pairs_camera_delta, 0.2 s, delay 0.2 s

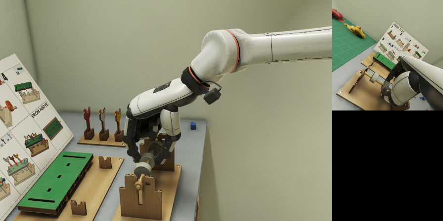R -40 105 809, -9 91 41, -98 -15 11, 15, tips 21 42 176, 21 92 178, 9 64 89, -14 60 80, -31 60 72. Base. Camera 534, -1 -91 -41

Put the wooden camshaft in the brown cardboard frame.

position x=+1 y=+13 z=+7 grip=-15 thumb thumb_x=+2 thumb_y=+19 thumb_z=-5 index index_x=+3 index_y=-17 index_z=-5 middle middle_x=+0 middle_y=+0 middle_z=+0 ring ring_x=+0 ring_y=+0 ring_z=+0 little little_x=+1 little_y=+0 little_z=+0 | base forward=+0 left=+0 turn_left=+0.0
